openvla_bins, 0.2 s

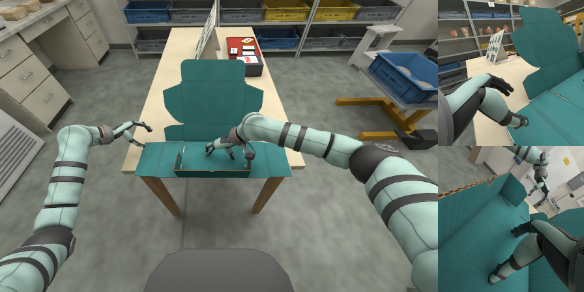R 6 37 646, -3 58 81, -98 -16 8, 81, tips 13 -11 103, 18 89 104, 3 90 105. L -283 -34 643, 64 44 63, -18 88 -44, 57, tips 12 -5 105, 18 -74 106, 3 -74 106. Base. Head 0 45. Camera 1334, 0 -59 -80

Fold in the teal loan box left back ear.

128 128 128 128 128 128 255 128 128 128 128 128 128 128 128 128 127 112 139 120 136 102 202 128 130 128 128 125 128 128 125 128 128 128 128 128 128
